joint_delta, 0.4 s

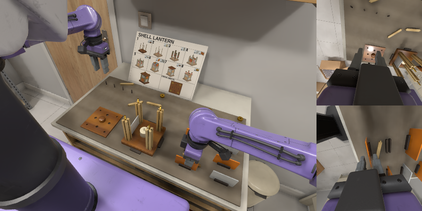R joints 127 53 60 137 -48 -89 13, 340 -153 78, 0 0 -100, 100 -1 0, 24. L joints 140 53 49 89 -25 -114 63, 519 341 217, 0 0 -100, 0 -100 0, 40. Torso joints 725. Base. Camera 39 -136 626, 65 26 -71, 40 -92 3

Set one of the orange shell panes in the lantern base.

R477498496504464512508500 L499500500500500500500500 B500500500
